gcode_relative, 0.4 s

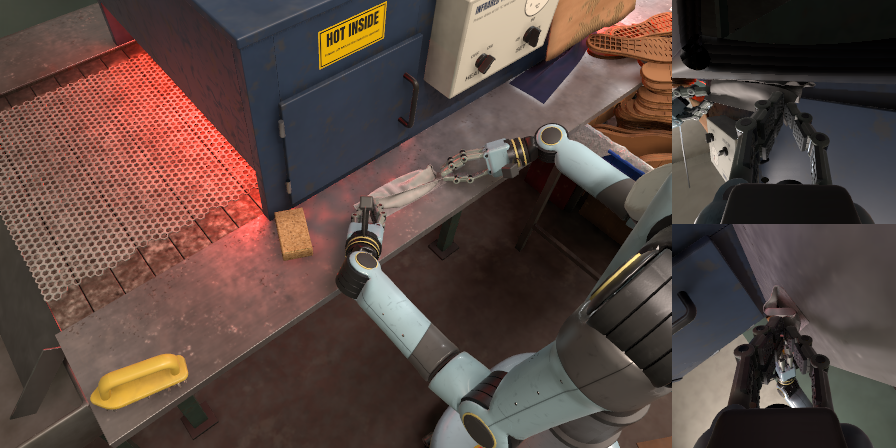R 522 -64 32, 53 76 -37, -57 0 -82, 3. L 547 133 35, 64 -68 -35, 73 69 1, 1. Camera 38 615 934, 47 -36 -81, -61 -79 0

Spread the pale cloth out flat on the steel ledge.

T1 G91 G1 X-4.5 Y1.1 Z-8.0 A0.0 B0.0 C0.0 S5.4
T2 G91 G1 X-3.2 Y0.8 Z-6.9 A0.0 B0.0 C0.0 S0.0
